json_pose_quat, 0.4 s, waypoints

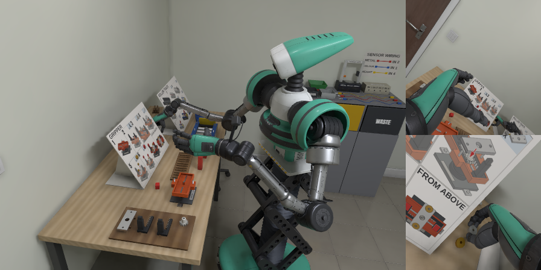R 502 -576 895, 4 -1 -100, 94 -33 5, 16, tips 15 30 124, 23 59 125, 6 63 125, -10 43 56, -22 42 51. L 461 78 1226, 9 -99 -10, -100 -9 -2, 96, tips 15 12 123, 21 -106 124, 4 -106 125, -13 -107 122, -28 -104 102. Base. Camera 683 946 1686, -26 -85 -47, -96 28 3
{"right": {"position": [0.502, -0.576, 0.895], "rotation": [0.018, 0.817, 0.577, 0.015], "gripper": 0.016, "thumb": [0.015, 0.030, 0.124], "index": [0.023, 0.059, 0.125], "middle": [0.006, 0.063, 0.125], "ring": [-0.010, 0.043, 0.056], "little": [-0.022, 0.042, 0.051]}, "left": {"position": [0.461, 0.078, 1.226], "rotation": [0.446, 0.542, -0.508, 0.499], "gripper": 0.096, "thumb": [0.015, 0.012, 0.123], "index": [0.021, -0.106, 0.124], "middle": [0.004, -0.106, 0.125], "ring": [-0.013, -0.107, 0.122], "little": [-0.028, -0.104, 0.102]}, "base": [0.000, 0.000, 0.000]}

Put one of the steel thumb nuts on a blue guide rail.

{"right": {"position": [0.478, -0.567, 0.908], "rotation": [0.040, 0.828, 0.559, -0.010], "gripper": 0.001, "thumb": [0.014, 0.041, 0.121], "index": [0.023, 0.056, 0.124], "middle": [0.006, 0.056, 0.122], "ring": [-0.011, 0.042, 0.056], "little": [-0.021, 0.041, 0.052]}, "left": {"position": [0.460, 0.078, 1.226]}}
